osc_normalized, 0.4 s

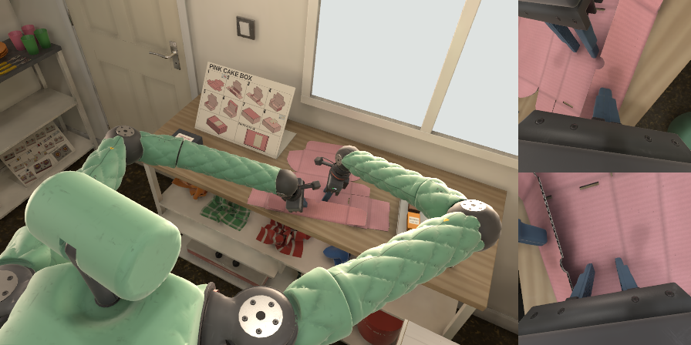R 786 -417 17, 5 26 -97, 99 -15 1, 38. L 717 -334 36, 36 -35 -87, -92 2 -39, 0. Base. Camera -230 -281 1136, 70 8 -71, 10 -99 -1

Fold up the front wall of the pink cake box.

[0.004, -0.002, -0.005, 0.000, 0.000, 0.000, 0.27, 0.001, 0.000, 0.003, 0.000, 0.000, 0.000, 1.00, 0.000, 0.000, 0.000]
